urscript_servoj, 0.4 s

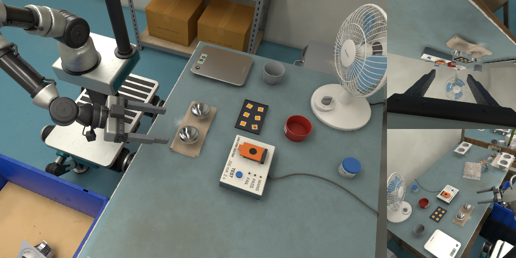R joints 14 45 65 114 46 37 63, 257 479 147, -44 81 -39, -88 -48 0, 96. Torso joints 17. Camera 702 757 890, -52 -21 -83, -37 93 -1
servoj([0.2378, 0.7838, 1.1350, 1.9969, 0.8008, 0.6505, 1.1042])
rq_move(63)
set_torso([0.017])

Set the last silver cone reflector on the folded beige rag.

halt
